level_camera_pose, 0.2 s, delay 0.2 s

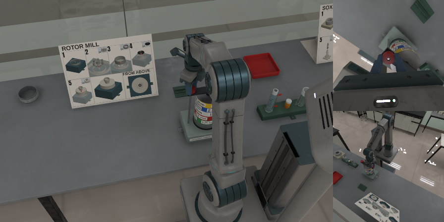R 98 965 882, 0 100 0, 55 0 84, 30. Base. Camera 1238, 0 78 62, 100 0 0
R525741470500600500555500584030 B500500500

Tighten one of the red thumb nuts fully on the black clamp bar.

R525742471500600500570500572018
